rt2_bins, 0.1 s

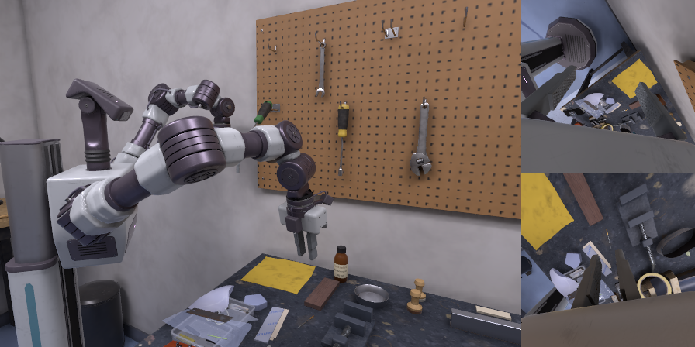R 577 -301 188, 19 12 -98, 52 -85 0, 24. L 430 164 343, -3 -4 -100, 99 -16 -2, 104. Camera 285 -972 521, 25 95 -17, 97 -25 -1

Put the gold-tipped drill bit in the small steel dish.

0 128 128 121 128 128 128 196 128 128 121 128 128 128 0
